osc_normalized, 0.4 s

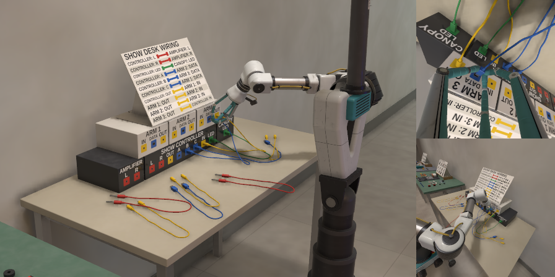R 713 -333 139, 59 7 -80, -10 99 0, 7, tips 0 -22 198, 0 1 198, -7 1 200. Base. Camera -625 1613 940, 54 -76 -35, -81 -58 1

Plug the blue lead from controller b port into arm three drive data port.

[0.050, -0.003, 0.002, 0.003, 0.004, 0.001, 0.69, 0.000, 0.000, 0.000, 0.000, 0.000, 0.000, 0.000, 0.000, 0.000, 0.000, 0.000, 0.000]
